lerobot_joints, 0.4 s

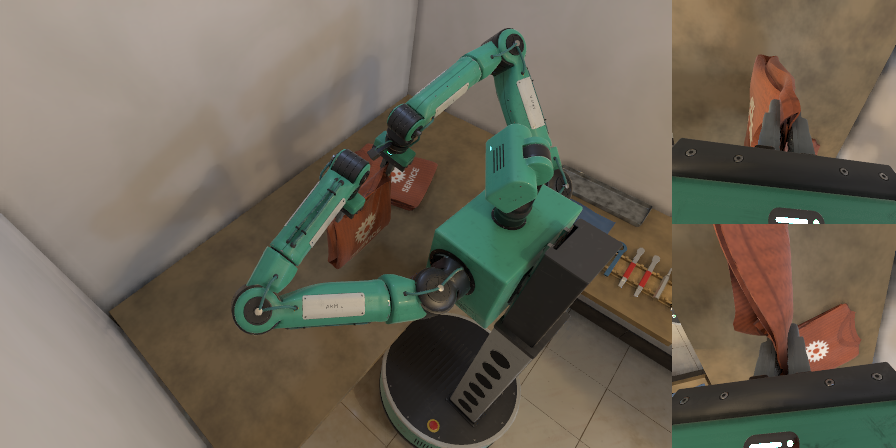R joints 133 15 -97 112 -63 79 -6, 420 44 381, 23 3 -97, 96 15 23, 8. L joints 114 60 -73 133 112 -108 -7, 392 259 380, 23 4 -97, 96 13 23, 8. Torso joints 607. Base. Camera -165 709 1242, 49 -39 -78, -66 -75 -3
{"right_j1.pos": 133.3, "right_j2.pos": 14.7, "right_j3.pos": -97.2, "right_j4.pos": 111.5, "right_j5.pos": -62.6, "right_j6.pos": 78.7, "right_j7.pos": -5.7, "right_grip.pos": 7, "left_j1.pos": 113.7, "left_j2.pos": 60.3, "left_j3.pos": -72.9, "left_j4.pos": 132.5, "left_j5.pos": 111.5, "left_j6.pos": -107.6, "left_j7.pos": -6.8, "left_grip.pos": 7, "t1.pos": 606.9, "forward.pos": 0.0, "left.pos": 0.0, "turn_left.pos": 0.0}

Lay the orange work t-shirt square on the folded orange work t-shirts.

{"right_j1.pos": 133.1, "right_j2.pos": 23.1, "right_j3.pos": -98.4, "right_j4.pos": 116.4, "right_j5.pos": -65.0, "right_j6.pos": 79.4, "right_j7.pos": -10.9, "right_grip.pos": 5, "left_j1.pos": 118.0, "left_j2.pos": 51.0, "left_j3.pos": -78.2, "left_j4.pos": 131.9, "left_j5.pos": 111.0, "left_j6.pos": -103.1, "left_j7.pos": 2.9, "left_grip.pos": 6, "t1.pos": 606.9, "forward.pos": 0.2, "left.pos": -0.1, "turn_left.pos": 0.0}
